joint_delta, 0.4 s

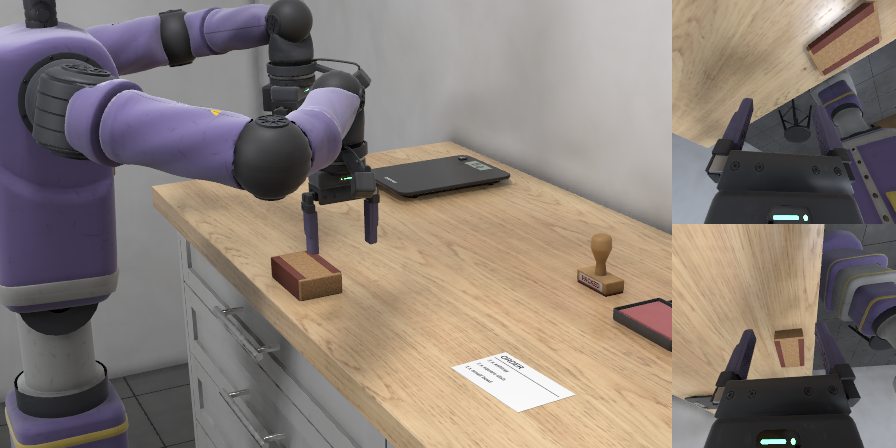R joints 79 55 -76 112 -96 95 -35, 340 -178 107, 0 0 -100, -100 0 0, 68. L joints 94 27 -81 93 91 -100 23, 375 56 167, 0 1 -100, -70 -72 -1, 68. Torso joints 430. Camera -178 -1386 559, 37 87 -31, 92 -40 -4

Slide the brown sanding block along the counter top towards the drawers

R501635519442524494311500 L450364446478450569308500 T501
